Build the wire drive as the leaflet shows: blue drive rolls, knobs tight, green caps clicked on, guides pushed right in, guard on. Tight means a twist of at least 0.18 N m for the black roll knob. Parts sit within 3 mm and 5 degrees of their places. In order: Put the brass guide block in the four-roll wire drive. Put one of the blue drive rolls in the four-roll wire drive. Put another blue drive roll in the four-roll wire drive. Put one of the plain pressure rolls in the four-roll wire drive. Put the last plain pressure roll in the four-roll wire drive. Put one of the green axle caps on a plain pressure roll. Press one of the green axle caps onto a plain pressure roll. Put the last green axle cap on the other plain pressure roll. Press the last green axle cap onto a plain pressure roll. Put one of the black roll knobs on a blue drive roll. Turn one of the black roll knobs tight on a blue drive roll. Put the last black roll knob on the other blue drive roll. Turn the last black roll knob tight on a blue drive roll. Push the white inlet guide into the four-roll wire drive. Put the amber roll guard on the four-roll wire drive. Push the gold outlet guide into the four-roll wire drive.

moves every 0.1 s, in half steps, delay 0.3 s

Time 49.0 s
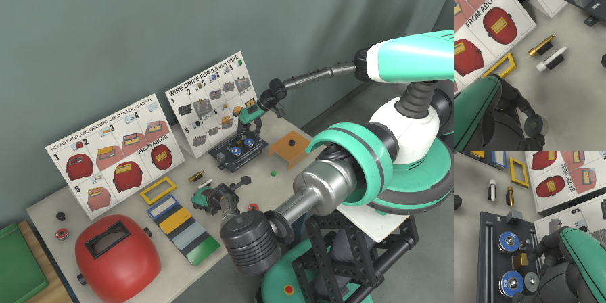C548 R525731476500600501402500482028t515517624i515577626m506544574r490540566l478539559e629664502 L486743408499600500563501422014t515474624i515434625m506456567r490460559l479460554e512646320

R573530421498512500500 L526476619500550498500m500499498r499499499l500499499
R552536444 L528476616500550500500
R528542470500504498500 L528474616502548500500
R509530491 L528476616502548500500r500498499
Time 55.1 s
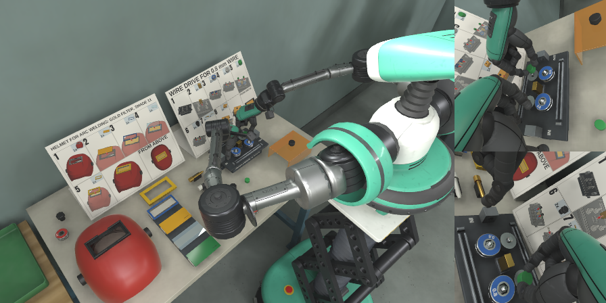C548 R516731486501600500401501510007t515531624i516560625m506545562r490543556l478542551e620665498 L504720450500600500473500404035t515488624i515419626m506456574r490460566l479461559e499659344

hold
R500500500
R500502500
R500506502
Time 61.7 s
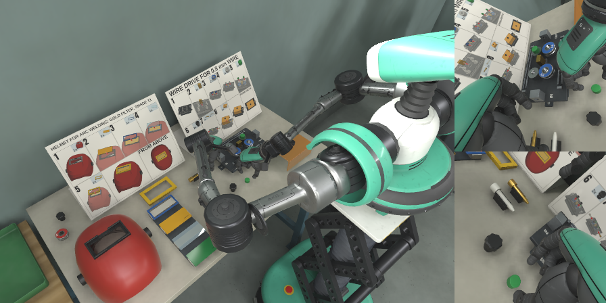C548 R519748445500600500411500545018t515523625i515569626m506544574r490540566l478539559e608677484 L489720436499600500474500404035t515488624i515419626m506456574r490460566l479461559e502655334

R500522500500500500500t500504500i500496500e505520490
Rt500501499i500497499e507522491
Rt501506498i501492498m500500499r500500499l501500499
Rt502509497i502489496m500500497r500500497l501500497
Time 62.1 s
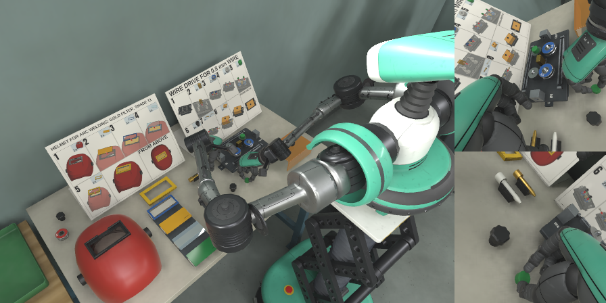C548 R519754445500600500411500545006t515531625i515561626m506544574r490540566l478539559e608681482 L490720436499600500474500404035t515488624i515419626m506456574r490460566l479461559e502654334

Rt502511497i502488496
Rt501512497i502488496m500500497r500500497
Ri502488496m500500497r500500497l500500498
R500486502
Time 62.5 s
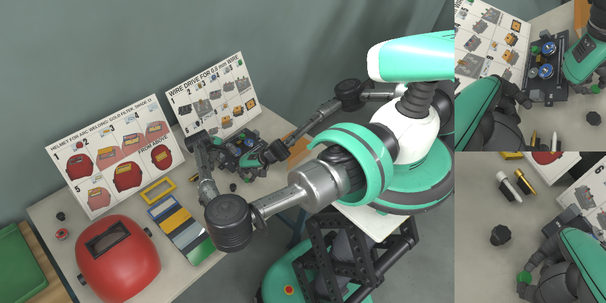C548 R519755445500600500411500545006t515531624i516560625m506544572r490540563l479539557e609683481 L489720436499600500474500404035t515488624i515419626m506456574r490460566l479461559e502654334

R498452504m500500497r500500497l501501498
R489418519
R479402540t500503499i500498500m500500497r500501497l500501498
R464412565t500504498i500497499m500500497l500500498
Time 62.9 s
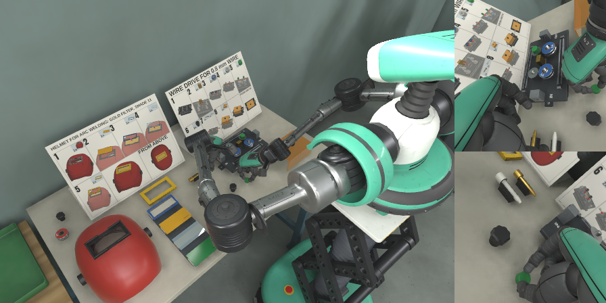C548 R519751445500600500411500545000t516539623i517551623m507544569r490540560l479540555e609681482 L489720436499600500474500404035t515488624i515419626m506456574r490460566l479461559e502654334

R462442569t500496501i499507502m500500507r500500507l500499506e497462516
R477476542t500496502i499507502
Ri499506502
hold
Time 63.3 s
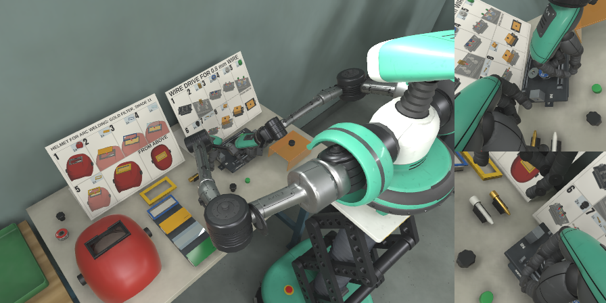C548 R513734456500600499411500545000t515539622i517552623m507544567r490540560l479540554e609673487 L490720436499600500474500404035t515488624i515419626m506456574r490460566l479461559e502654334

Rt500498500i500502500
R507508487t500492500i499507500
R518524473t500487500i499513500
R527538456t500484500i499517500
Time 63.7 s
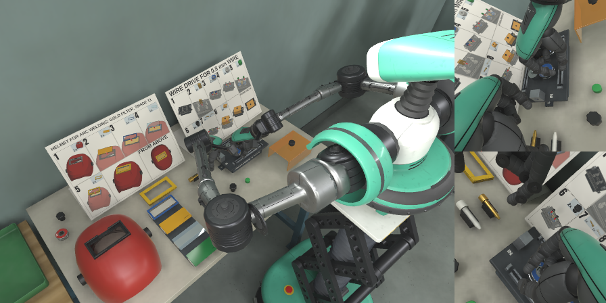C548 R512733457500600499411500545001t515535624i516559625m507544574r490541566l479539560e609672487 L489720436499600500474500404035t515488624i515419626m506456574r490460566l479461559e502654334

R533544448t500483500i500517500
R529540450
R523532460e497516488
R513518477
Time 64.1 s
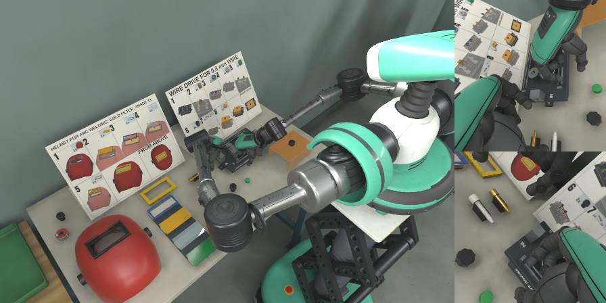C548 R517740450500600500411500545027t515518624i515576625m507544574r490541566l479539560e609677485 L489720436499600500474500404035t515488624i515419626m506456574r490460566l479461559e502654334

hold
hold
hold
R502512502t500503500i500499500
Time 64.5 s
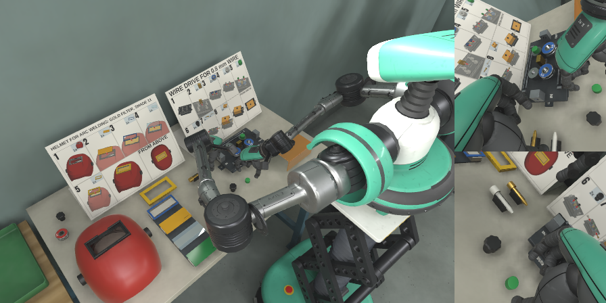C548 R520745444500600500411500545036t515512624i515582625m507544574r490541566l479539560e609679484 L489720436499600500474500404035t515488624i515419626m506456574r490460566l479461559e502654334

R502526502t500509500i500493500
R500538502t500513500i500488500
R498540502t500511500i500488500
R500538502t500510500i500489500
R502528502t500510500i500489500
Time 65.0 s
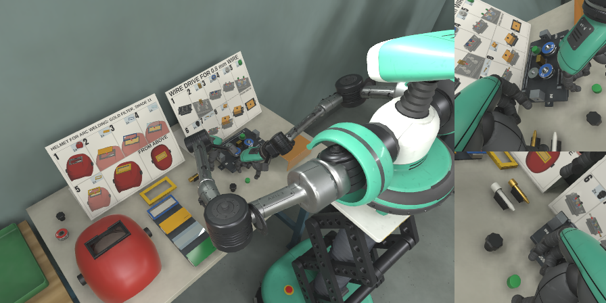C548 R520748445500600500411500545028t515517624i515577625m507544574r490541566l479539560e609681483 L489720436499600500474500404035t515488624i515419626m506456574r490460566l479461559e502654334

R502516500
Rt500504499i500495499m500499499r500500499l500500499
Rt500507497i501492497m500500497r500500497l500500497
Rt501510496i502490496
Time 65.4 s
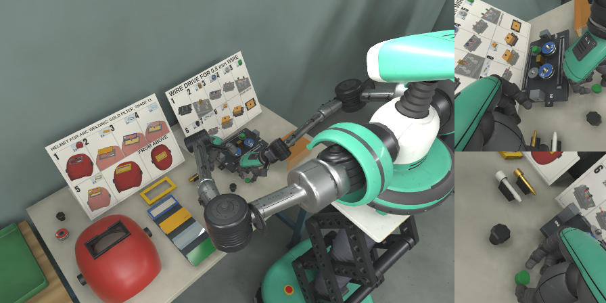C548 R520755445500600500411500545008t515530625i515563626m507544574r490541566l479539560e610684481 L489720436499600500474500404035t515488624i515419626m506456574r490460566l479461559e502654334

Rt501510497m500500497r500500497l501500497
Rt501511497m500500497r500500497l501501498
Rt501508498i501493498r500500498
Rt500503500i500498500m500500501r500500501l500500501
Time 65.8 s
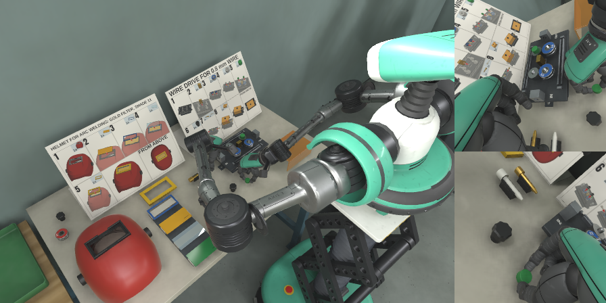C548 R520755445500600500411500545006t515531624i516561625m507544571r490540563l479539557e610684481 L489720436499600500474500404035t515488624i515419626m506456574r490460566l479461559e502654334

Rt500499500i500501500
R498500498t500499500i500501500m500500502
R498500496t500499500
hold
hold
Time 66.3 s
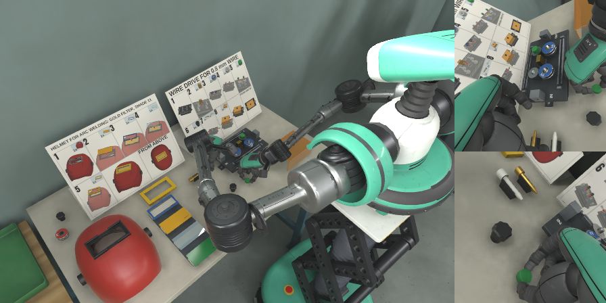C548 R520755445500600500411500545008t515530624i516563625m507544571r490540562l479540557e610684481 L489720436499600500474500404035t515488624i515419626m506456574r490460566l479461559e502654334

hold
Rt501505500i500497500m499500503r500500503l500499503
hold
Rt500501500i499501500
Rt500504499i500496499m500499500l500501500
Rt501508497i501492497m500500497r500500497l501500498
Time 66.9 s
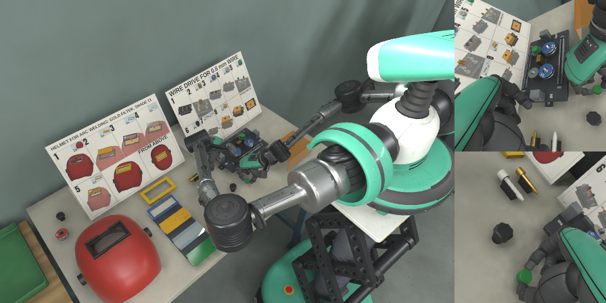C548 R519755445500600500411500545008t515530624i516563625m506544573r490540564l479539558e609684481 L489720436499600500474500404035t515488624i515419626m506456574r490460566l479461559e502654334

Rt501510497i502490497l501500497
Rm500500497r500500497l501500497
Rt500510497i501490497m500500497r500500497l501500497
Rt501510497m500500497r500500497
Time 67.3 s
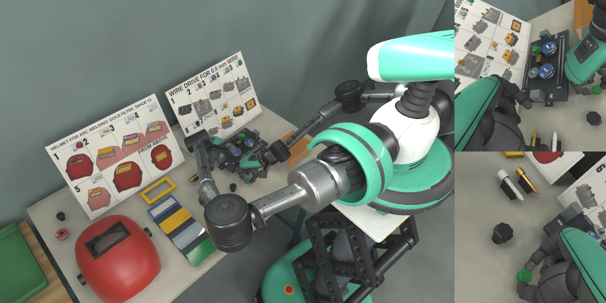C548 R519755445500600500411500545006t515531624i515562625m506544572r490540564l479539558e609684481 L489720436499600500474500404035t515488624i515419626m506456574r490460566l479461559e502654334

Rm500500497r500500497l500500498
hold
Rm500500497r500501497l500501498
hold
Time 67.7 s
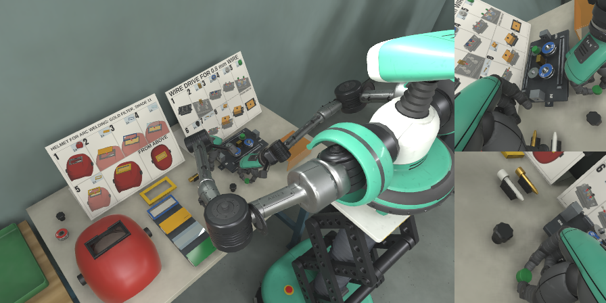C548 R519755445500600500411500545006t515532624i515562625m506544569r491540560l480539555e609684481 L489720436499600500474500404035t515488624i515419626m506456574r490460566l479461559e502654334

Rt501505499i501495499m500500499r500500499
Rt499500500i500499500m500500502r500499502l500499501
Rt500499500i500501500
Rt500498500i500502500r500500501
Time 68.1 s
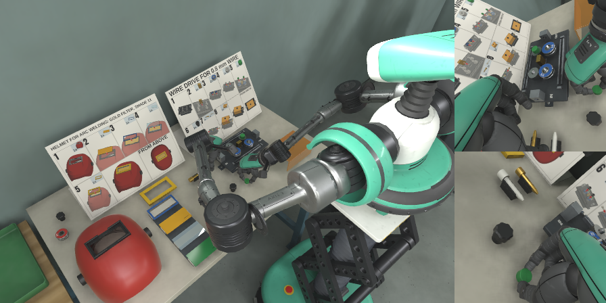C548 R519755445500600500411500545006t515532624i515562625m506544566r491541558l479540553e609684481 L489720436499600500474500404035t515488624i515419626m506456574r490460566l479461559e502654334

Rt500498500i500502500
Rt500497500i500502500
Rt500496500i500503500m500500501r500500501l500500501
Rm500500502r500500502l500500502
